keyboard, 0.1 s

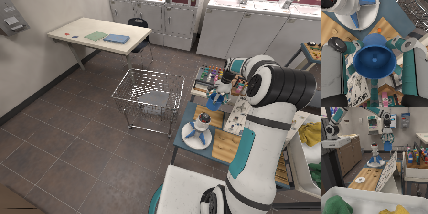R 379 638 576, 1 100 0, 57 0 82, 84, tips 0 -50 146, 48 -16 146, 30 41 146, -29 40 146, -47 -15 146. Base. Camera 1644, 0 79 62, 100 0 0

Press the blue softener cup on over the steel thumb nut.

> a10 r20 s9 x15
